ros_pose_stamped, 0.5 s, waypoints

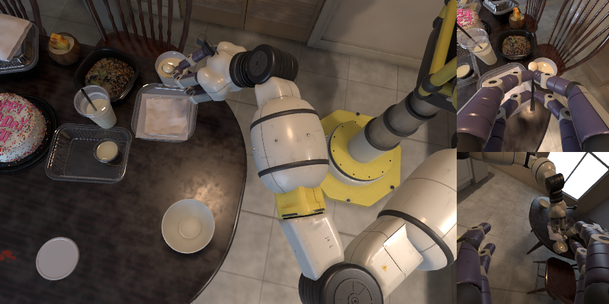R 557 54 366, -7 86 -50, 85 31 43, 202, tips 29 -117 235, 29 116 235, -29 116 235, -29 -116 235. L 790 410 153, 71 -9 -69, -13 -99 0, 0, tips 29 10 233, 29 -9 233, -29 -14 234, -29 14 234. Camera 498 847 946, 10 -32 -94, -91 -42 5
right_pose: {position: {x: 0.5574, y: 0.0536, z: 0.3660}, orientation: {x: -0.408, y: -0.764, z: -0.422, w: 0.269}}
right_gripper: {position: 0.2017}
right_thumb: {thumb_x: 0.0295, thumb_y: -0.1166, thumb_z: 0.2346}
right_index: {index_x: 0.0295, index_y: 0.1164, index_z: 0.2347}
right_middle: {middle_x: -0.0295, middle_y: 0.1164, middle_z: 0.2347}
right_ring: {ring_x: -0.0295, ring_y: -0.1164, ring_z: 0.2347}
left_pose: {position: {x: 0.7904, y: 0.4103, z: 0.1527}, orientation: {x: 0.919, y: -0.059, z: 0.390, w: 0.027}}
left_gripper: {position: 0.0000}
left_thumb: {thumb_x: 0.0295, thumb_y: 0.0096, thumb_z: 0.2327}
left_index: {index_x: 0.0295, index_y: -0.0090, index_z: 0.2328}
left_middle: {middle_x: -0.0295, middle_y: -0.0141, middle_z: 0.2341}
left_ring: {ring_x: -0.0295, ring_y: 0.0140, ring_z: 0.2340}

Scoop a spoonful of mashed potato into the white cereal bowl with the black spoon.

right_pose: {position: {x: 0.5572, y: 0.0538, z: 0.3660}, orientation: {x: -0.408, y: -0.764, z: -0.421, w: 0.269}}
right_thumb: {thumb_x: 0.0295, thumb_y: -0.1166, thumb_z: 0.2347}
right_index: {index_x: 0.0295, index_y: 0.1163, index_z: 0.2347}
right_middle: {middle_x: -0.0295, middle_y: 0.1163, middle_z: 0.2347}
right_ring: {ring_x: -0.0295, ring_y: -0.1163, ring_z: 0.2347}
left_pose: {position: {x: 0.7226, y: 0.5093, z: 0.1773}, orientation: {x: 0.930, y: -0.018, z: 0.366, w: 0.007}}
left_thumb: {thumb_x: 0.0295, thumb_y: -0.0150, thumb_z: 0.2191}
left_index: {index_x: 0.0295, index_y: 0.0279, index_z: 0.2110}
left_middle: {middle_x: -0.0295, middle_y: 0.0274, middle_z: 0.2111}
left_ring: {ring_x: -0.0295, ring_y: -0.0272, ring_z: 0.2110}
